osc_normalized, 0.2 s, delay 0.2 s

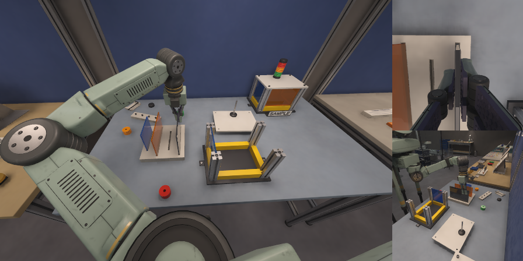R 715 -69 120, 14 -3 -99, -21 -98 0, 4. Base. Camera 235 -22 501, 69 -19 -70, -27 -96 0

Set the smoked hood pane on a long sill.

[-0.003, -0.001, 0.014, 0.000, 0.000, 0.000, 1.00, 0.000, 0.000, 0.000]
